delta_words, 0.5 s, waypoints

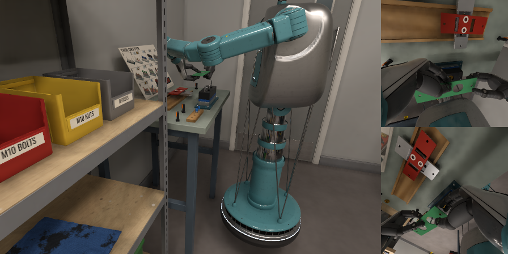R 89 207 1323, -32 16 -93, 12 98 13, 28, tips 15 25 125, 24 68 125, 6 67 125. L 46 204 1248, 89 15 43, 12 -99 8, 0, tips 16 -41 124, 25 -52 124, 6 -51 125. Base. Camera 1210, 1 37 93, 100 -3 0

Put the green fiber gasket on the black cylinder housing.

R right 14 up 8 away 41 open 12t500494500i500507500m500508500 L right 0t505468483i495513494m498517489
